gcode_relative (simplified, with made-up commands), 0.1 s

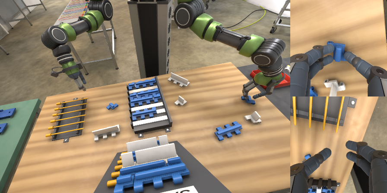R 457 -182 122, -6 -7 -100, -68 -73 9, 27, tips 0 -22 145, 12 21 146, -12 21 146. L 231 616 38, 1 -8 -100, -9 99 -8, 19, tips 0 19 145, 12 -17 147, -12 -17 147. Base. Camera 778 328 576, -57 -29 -77, -35 93 -10

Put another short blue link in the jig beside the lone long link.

T1 G91 G1 X0.0 Y0.0 Z0.0 A0.0 B0.0 C0.0 S26.5
T2 G91 G1 X0.0 Y-0.3 Z-1.6 A0.0 B0.0 C0.0 S9.9
T2 M100 (thumb) 0.0 -1.5 0.0
T2 M100 (index) 0.0 2.3 0.0
T2 M100 (middle) 0.0 1.8 0.0
